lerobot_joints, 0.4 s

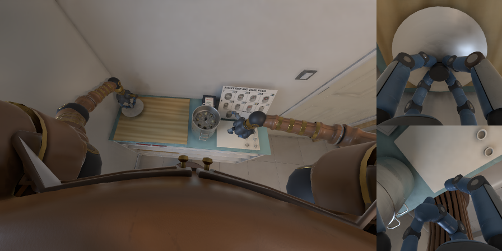R joints 74 76 -133 127 43 -63 -120, 440 -303 208, 12 3 -99, -98 -18 -13, 96, tips 0 -141 158, 27 0 179, 0 -26 113, -27 0 179. L joints 60 57 -99 50 68 -63 44, 666 588 70, 0 0 -100, -70 -71 0, 24, tips 0 21 179, 21 0 178, 0 -22 179, -23 0 178. Torso joints 650. Base. Camera 96 7 1050, 39 4 -92, 10 -100 0
{"right_j1.pos": 73.6, "right_j2.pos": 76.1, "right_j3.pos": -133.4, "right_j4.pos": 127.4, "right_j5.pos": 43.0, "right_j6.pos": -63.4, "right_j7.pos": -119.9, "right_grip.pos": 49, "right_thumb_x.pos": 0.0, "right_thumb_y.pos": -141.3, "right_thumb_z.pos": 158.2, "right_index_x.pos": 27.0, "right_index_y.pos": 0.3, "right_index_z.pos": 179.0, "right_middle_x.pos": 0.0, "right_middle_y.pos": -25.9, "right_middle_z.pos": 113.1, "right_ring_x.pos": -27.0, "right_ring_y.pos": 0.4, "right_ring_z.pos": 179.1, "left_j1.pos": 59.6, "left_j2.pos": 56.6, "left_j3.pos": -98.9, "left_j4.pos": 50.0, "left_j5.pos": 67.8, "left_j6.pos": -63.0, "left_j7.pos": 43.6, "left_grip.pos": 12, "left_thumb_x.pos": 0.0, "left_thumb_y.pos": 21.3, "left_thumb_z.pos": 178.8, "left_index_x.pos": 20.8, "left_index_y.pos": 0.0, "left_index_z.pos": 178.3, "left_middle_x.pos": -0.3, "left_middle_y.pos": -22.2, "left_middle_z.pos": 179.2, "left_ring_x.pos": -23.2, "left_ring_y.pos": -0.2, "left_ring_z.pos": 178.3, "t1.pos": 649.9, "forward.pos": 0.0, "left.pos": 0.0, "turn_left.pos": 0.0}

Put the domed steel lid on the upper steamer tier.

{"right_j1.pos": 73.6, "right_j2.pos": 76.0, "right_j3.pos": -133.4, "right_j4.pos": 127.4, "right_j5.pos": 42.9, "right_j6.pos": -63.3, "right_j7.pos": -119.9, "right_grip.pos": 49, "right_thumb_x.pos": 0.0, "right_thumb_y.pos": -141.5, "right_thumb_z.pos": 157.9, "right_index_x.pos": 27.1, "right_index_y.pos": 0.3, "right_index_z.pos": 179.0, "right_middle_x.pos": 0.0, "right_middle_y.pos": -25.8, "right_middle_z.pos": 113.0, "right_ring_x.pos": -27.2, "right_ring_y.pos": 0.4, "right_ring_z.pos": 179.1, "left_j1.pos": 66.3, "left_j2.pos": 62.2, "left_j3.pos": -99.7, "left_j4.pos": 65.7, "left_j5.pos": 67.5, "left_j6.pos": -70.7, "left_j7.pos": 50.9, "left_grip.pos": 4, "left_thumb_x.pos": 0.0, "left_thumb_y.pos": 9.3, "left_thumb_z.pos": 172.8, "left_index_x.pos": 6.4, "left_index_y.pos": -0.1, "left_index_z.pos": 169.9, "left_middle_x.pos": -0.3, "left_middle_y.pos": -2.6, "left_middle_z.pos": 168.5, "left_ring_x.pos": -7.7, "left_ring_y.pos": 0.0, "left_ring_z.pos": 169.8, "t1.pos": 650.4, "forward.pos": 0.1, "left.pos": -0.1, "turn_left.pos": 0.0}
